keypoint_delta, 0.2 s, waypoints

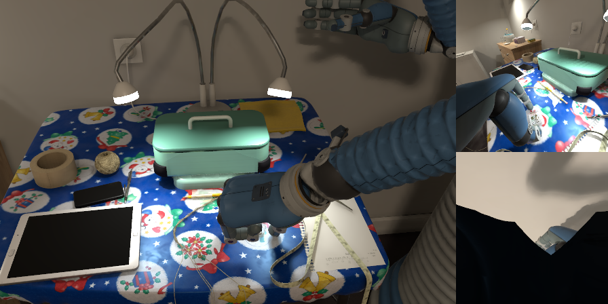R 233 328 1059, -99 -4 -12, -13 5 99, 154, tips 26 -17 196, 37 167 199, 7 168 200, -22 168 194. L 48 647 655, 6 94 33, 98 0 -20, 33, tips 26 -33 198, 27 -116 200, 10 -70 117, -18 -65 105. Camera 674, -1 57 82, 100 1 0

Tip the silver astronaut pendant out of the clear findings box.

R500500500500500500500500500 L504493520490510466499511465t500498500i499500500m500499502r500500501
